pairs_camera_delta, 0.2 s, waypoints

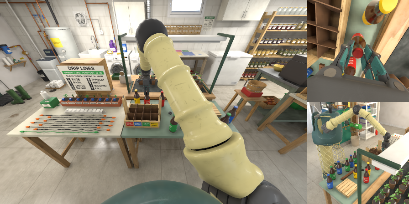R -64 -100 989, 0 78 62, 3 -62 78, 31. Base. Camera 1515, 0 -78 -62

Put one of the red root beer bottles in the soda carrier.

position x=+0 y=+0 z=+1 grip=-31 | base forward=+0 left=+0 turn_left=+0.0
